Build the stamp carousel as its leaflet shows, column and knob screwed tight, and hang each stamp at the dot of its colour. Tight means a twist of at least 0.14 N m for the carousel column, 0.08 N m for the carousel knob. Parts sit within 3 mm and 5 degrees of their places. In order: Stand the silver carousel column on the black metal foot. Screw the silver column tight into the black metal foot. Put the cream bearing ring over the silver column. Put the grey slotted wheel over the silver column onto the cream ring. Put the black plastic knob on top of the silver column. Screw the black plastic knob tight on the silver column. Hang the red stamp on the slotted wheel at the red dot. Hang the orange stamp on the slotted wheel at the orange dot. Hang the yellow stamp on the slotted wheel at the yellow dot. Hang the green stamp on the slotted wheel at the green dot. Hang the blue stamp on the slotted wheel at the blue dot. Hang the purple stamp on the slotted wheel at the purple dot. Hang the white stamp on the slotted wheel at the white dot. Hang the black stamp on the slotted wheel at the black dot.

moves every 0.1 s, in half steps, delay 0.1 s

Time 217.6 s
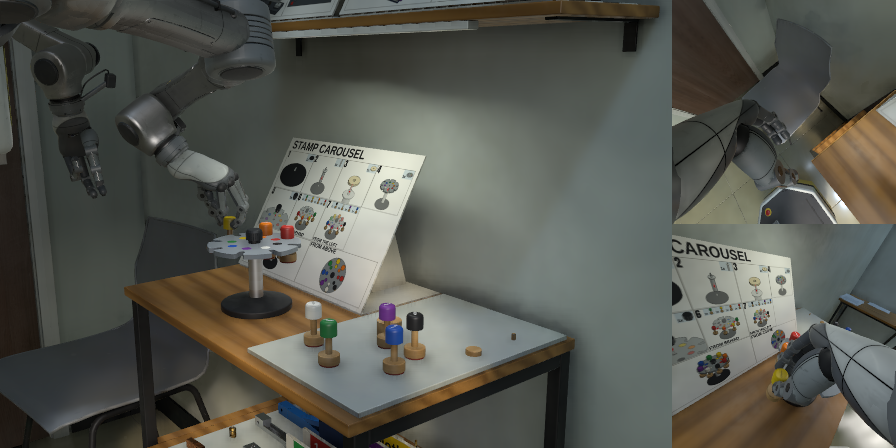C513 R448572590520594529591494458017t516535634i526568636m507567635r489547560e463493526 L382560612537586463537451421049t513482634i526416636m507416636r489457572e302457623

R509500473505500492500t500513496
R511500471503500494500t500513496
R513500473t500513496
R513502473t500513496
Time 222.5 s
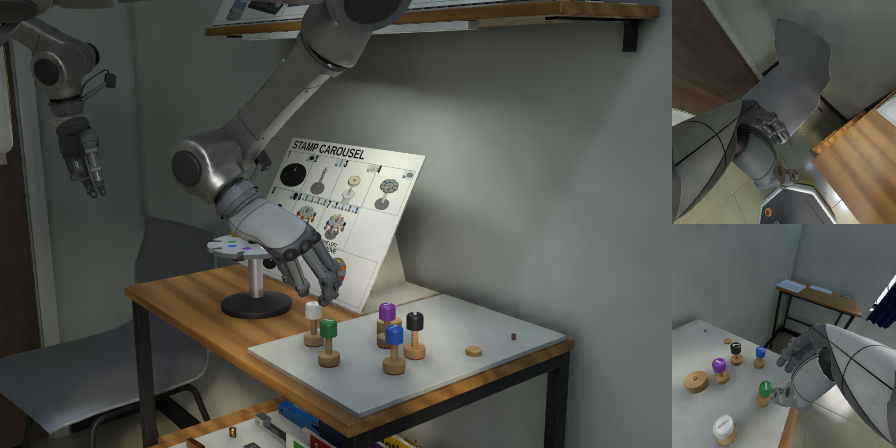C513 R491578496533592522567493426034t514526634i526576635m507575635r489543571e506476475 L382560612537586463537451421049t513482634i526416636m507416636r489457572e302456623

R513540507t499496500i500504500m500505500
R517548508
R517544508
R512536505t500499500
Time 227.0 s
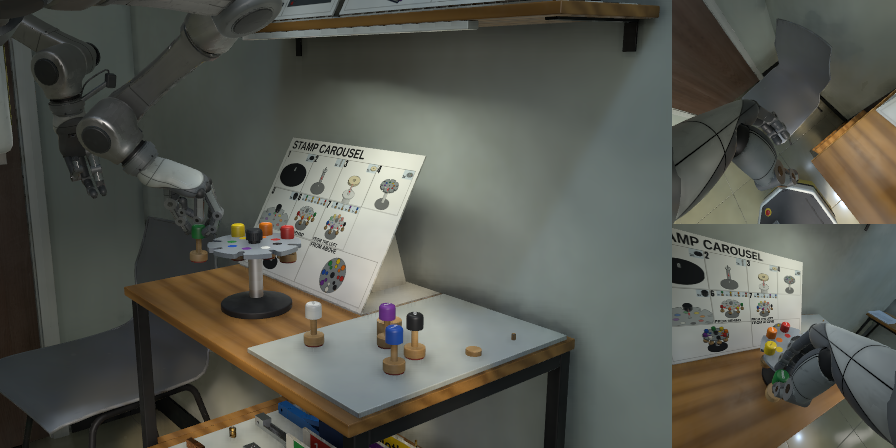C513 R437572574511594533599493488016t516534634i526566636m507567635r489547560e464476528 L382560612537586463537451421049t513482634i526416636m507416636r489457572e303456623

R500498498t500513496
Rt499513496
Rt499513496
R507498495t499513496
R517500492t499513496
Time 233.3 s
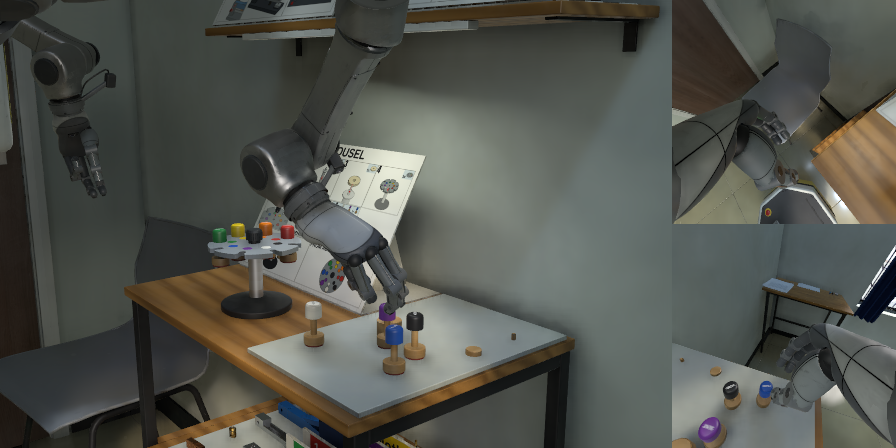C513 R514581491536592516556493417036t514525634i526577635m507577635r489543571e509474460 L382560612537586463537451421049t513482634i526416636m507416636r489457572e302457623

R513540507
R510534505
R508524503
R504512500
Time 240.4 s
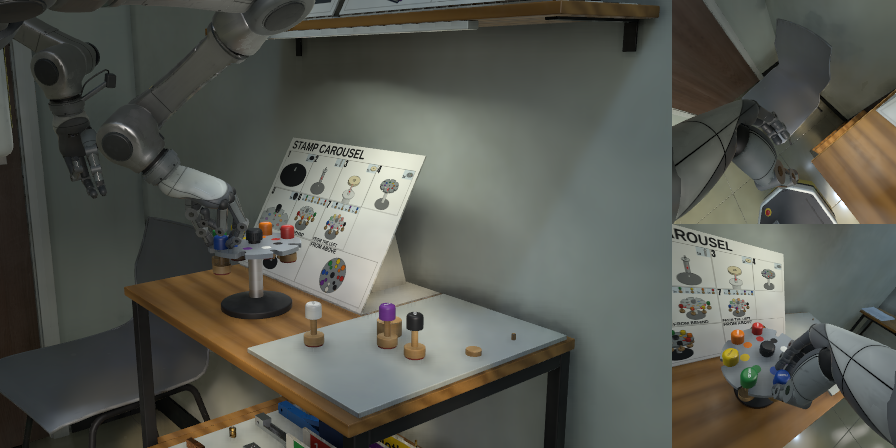C513 R449574560512594533598493484022t515531634i525569635m507569635r489546560e476476520 L382560612537586463537451421049t513482634i526416636m507416636r489457572e302457623

Rt499496500r500497507
Rt500499500i500502500r500498507
R502476496r500499505
R509448491r500500504
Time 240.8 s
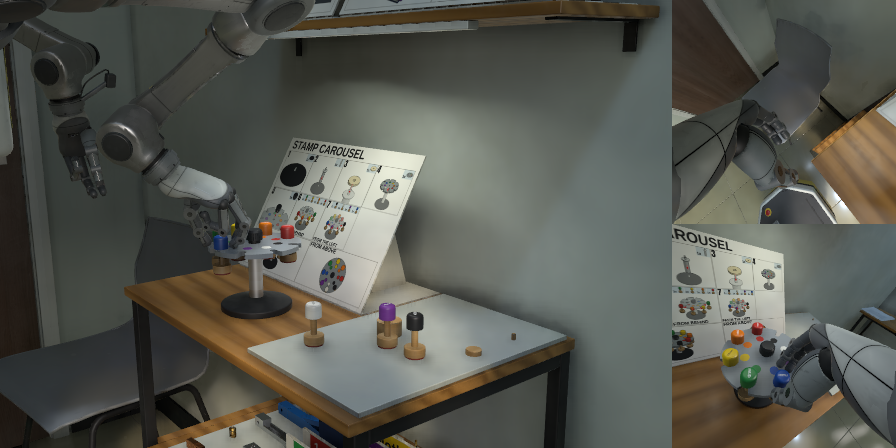C513 R449574560512594533598493484033t515526634i525574635m507575635r489543567e476476520 L382560612537586463537451421049t513482634i526416636m507416636r489457572e302457623

R535454471502494500500
R563480450502490500500
R582498435502488500500
R591506432504488498500
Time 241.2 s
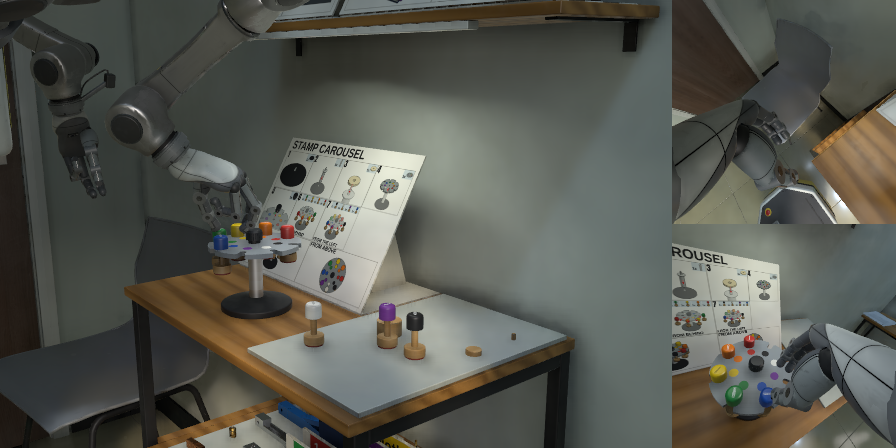C513 R456566554510594534599494487033t515526634i525575635m507575635r489543571e482467513 L382560612537585463537450421049t513482634i526416636m507416636r489457572e302457623

R589510432504488498500
R587510432502488500500
R587508432502488500500
R591508430502488498500
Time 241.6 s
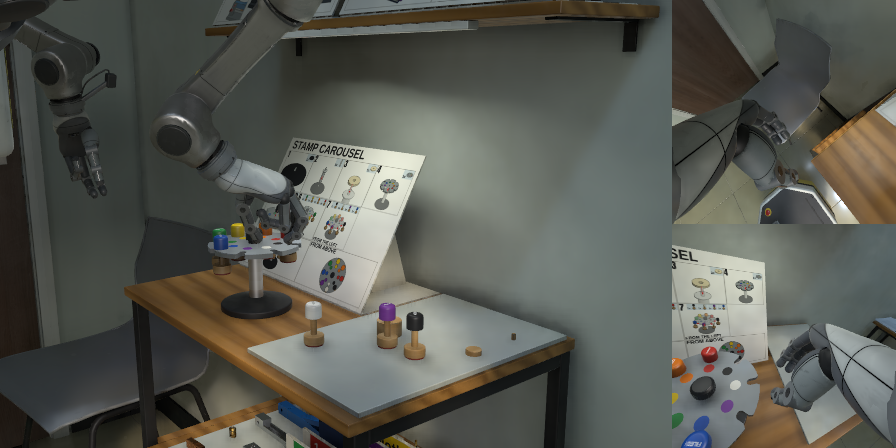C513 R476568541507593537600494497033t515526634i525575635m507575635r489543571e495462495 L382560612537586463537451421049t513482634i526416636m507416636r489457572e302457623

R591510432502488498500e539474407
R591512432502488498500e530478410
R588514434504490498500e532492394
R586518436504490500500e532514370
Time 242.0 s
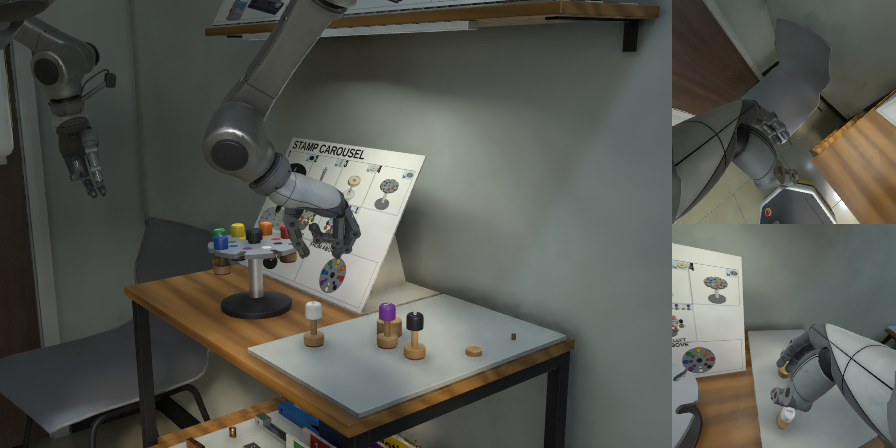C513 R495571527504592539600493507033t515526634i525575635m507575635r489543571e504457475 L382560612537586463537451421049t513482634i526416636m507416636r489457572e302456623

R580520441502492500500e526526366
R571520450502494498500e517536377
R556520461502496498500e509552384
R543518470e502558392
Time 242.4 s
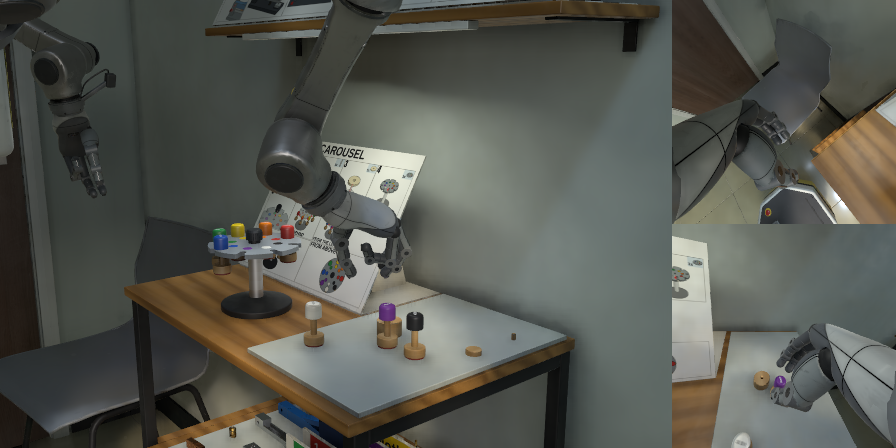C513 R514576514501591541599493513033t515526634i525575635m507575635r489543571e510465442 L382560612537586463537451421049t513482634i526416636m507416636r489457572e302456623

R528508480e497544425
R511500493502500500500
hold
hold
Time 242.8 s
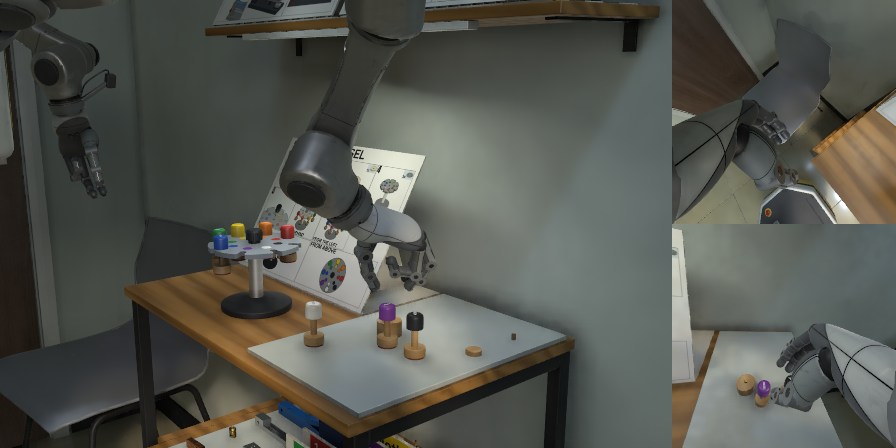C513 R518578510501591541599493514033t515526634i525575635m507575635r489543571e509470432 L382560612537586464537451421049t513482634i526416636m507416636r489457572e302457623

hold
hold
R499518510t499497500i500503500m500503500e502534500
R496538522t499495500i500505500m500505500e499570490
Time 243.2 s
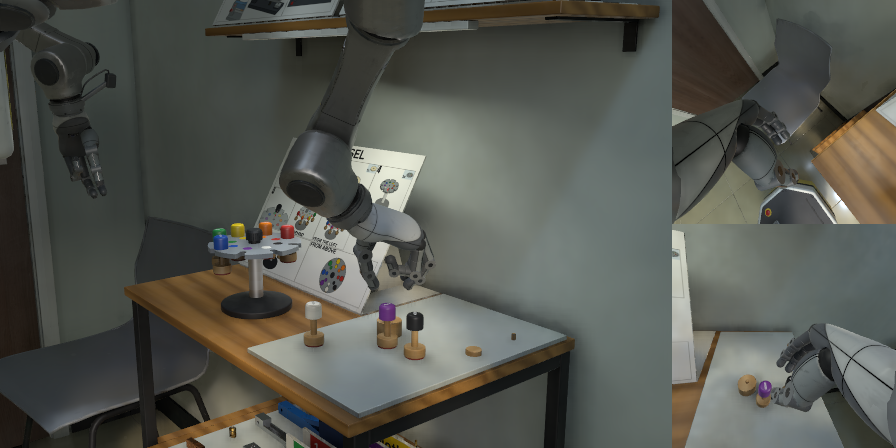C513 R518578511501591541599493514033t515526634i525575635m507575635r489543571e509470432 L382560612537586463537451421049t513482634i526416636m507416636r489457572e302457623

R496548524e496592480
R496544522e489598467
R497534516e484592460
R499526508e481578462
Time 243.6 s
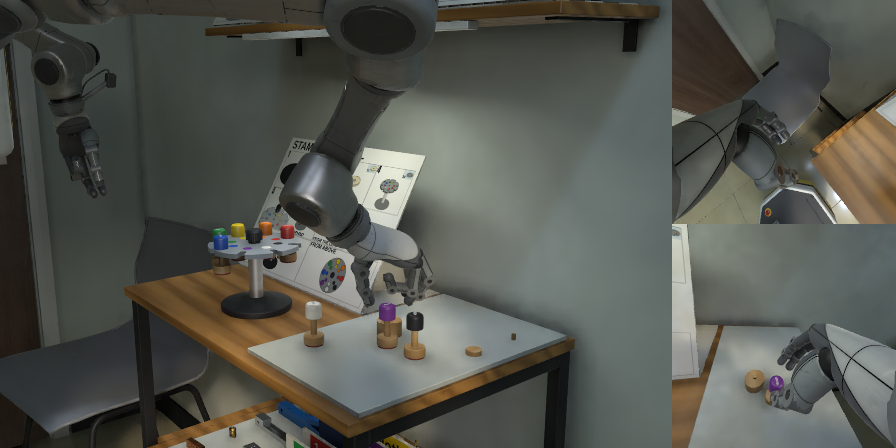C513 R518587516500591541599493514043t514521634i525580635m507580635r489543571e508487428 L382560612537586463537451421049t513482634i526416636m507416636r489457572e302456623

R500514502e486548477
hold
hold
hold
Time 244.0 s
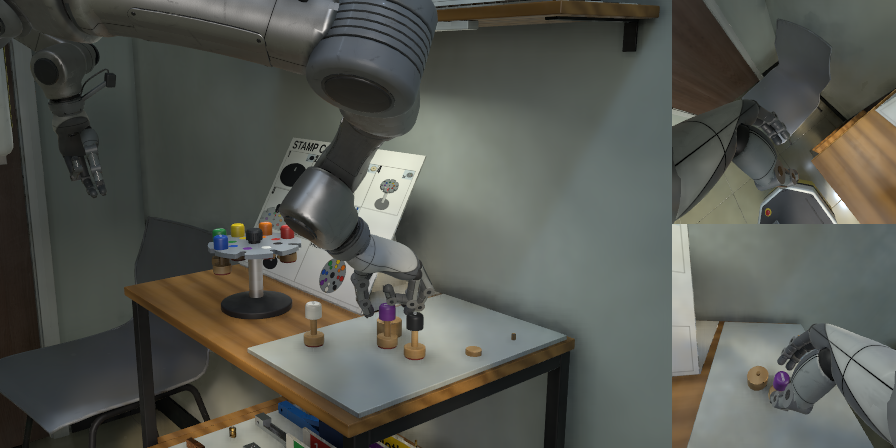C513 R518591517501591541599493514043t514521634i525580635m507580635r489543571e506497423 L382560612537586464537451421049t513482634i526416636m507416636r489457572e302456623

hold
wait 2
R498498500
hold
hold
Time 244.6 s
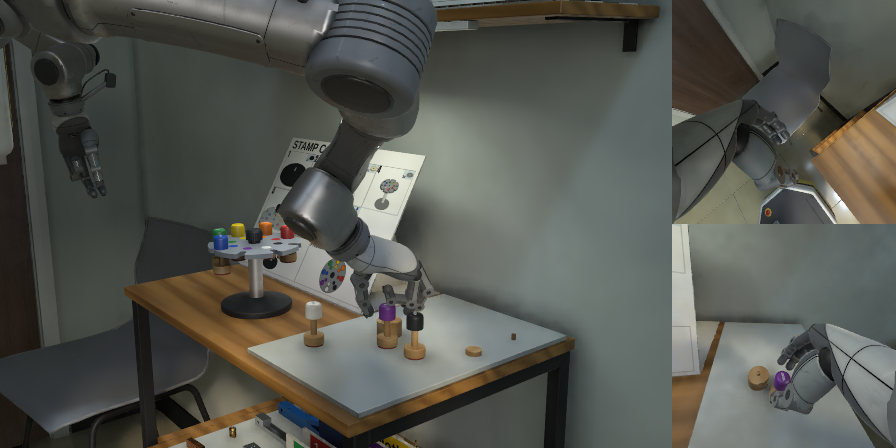C513 R518591517501591541599493514043t514521634i525580635m507580635r489543571e506498423 L382560612537586463537451421049t513482634i526416636m507416636r489457572e302456623

R498498498
hold
Rt501504500i500497500m500497500
Rt501507500i500493500m500494500
Rt502510500i500490500m500491500
Rt502511500i500489500m500489500
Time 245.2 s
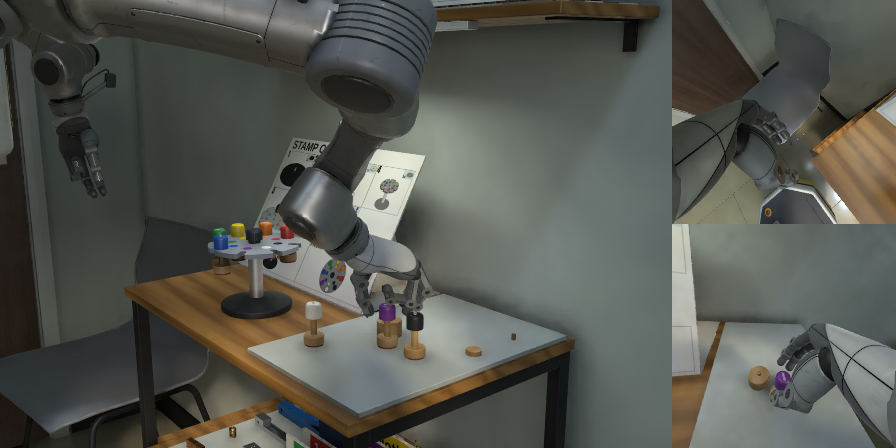C513 R518591517501591541599493514034t515526634i525575635m507576635r489543571e506498423 L382560612537586463537451421049t513482634i526416636m507416636r489457572e302456623

Rt502510500i500489500m500489500
Rt501508500i500495500m500496500
Rt500499500i500499500m500499500
Rt500505498i500499499m500497498r500500499
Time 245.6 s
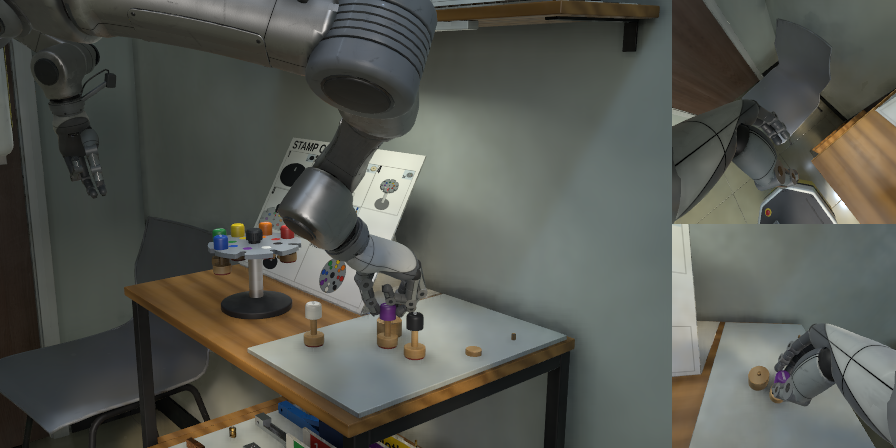C513 R518590517501591541599493514018t516533635i526565636m507568636r489543571e506498423 L382560612537586463537451421049t513482634i526416636m507416636r489457572e302456623

Rt501510496i499495498m500494497r500500497
Rt501514496i499494498m499493497
R498482498t501512496r500500497
R496452498496500500500t500508498i499496499m500494498r500500497
